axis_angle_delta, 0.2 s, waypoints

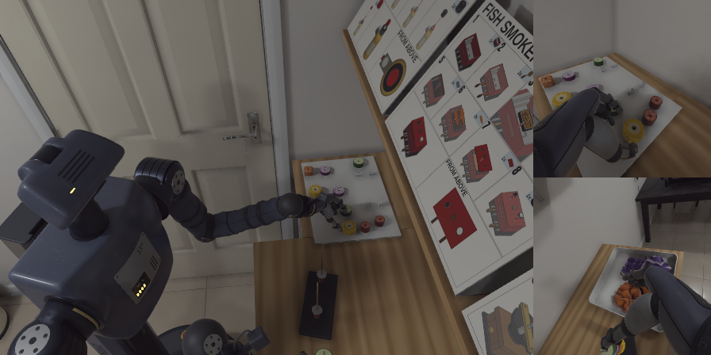R 540 -147 1177, 57 51 -64, 44 -85 -28, 96, tips 15 -12 123, 21 106 124, 4 106 125, -13 107 122, -28 104 102. L 512 457 916, 63 -4 -78, -6 -100 0, 38, tips 15 -10 124, 15 -83 126, 6 -43 74, -10 -40 66, -21 -39 59. Base. Camera 594 -372 1967, -25 65 -72, 96 28 -8

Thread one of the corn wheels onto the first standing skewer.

right position: 0.0 0.0 0.0
left position: 0.1 0.0 -0.3; gripper: 3.8; thumb: 0.0 0.0 0.0; index: 0.0 0.0 0.0; middle: 0.0 0.0 0.0; ring: 0.0 0.0 0.0; little: 0.1 0.0 -0.1
base: 0.0 0.0 0.0
